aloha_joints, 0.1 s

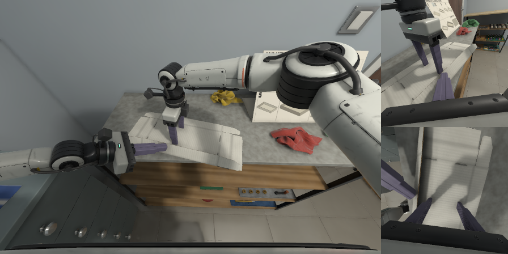R joints 97 -4 -111 63 -73 74 -12, 501 53 909, 0 0 -100, 97 -24 0, 80. L joints 79 72 -111 128 -110 8 -3, 416 103 931, 42 -76 -50, -88 -48 0, 0. Torso joints 384. Base. Head 0 49. Camera 147 0 1350, 66 0 -75, 0 -100 0
[1.378, 1.260, -1.931, 2.232, -1.922, 0.145, -0.055, 0.00, 1.701, -0.072, -1.936, 1.105, -1.277, 1.299, -0.213, 0.63, 0.384, 0.000, 0.000, 0.000, 0.000, 0.848]

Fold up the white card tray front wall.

[1.377, 1.250, -1.934, 2.214, -1.918, 0.138, -0.060, 0.00, 1.691, -0.075, -1.943, 1.105, -1.283, 1.289, -0.212, 0.63, 0.383, 0.000, 0.000, 0.000, 0.003, 0.847]
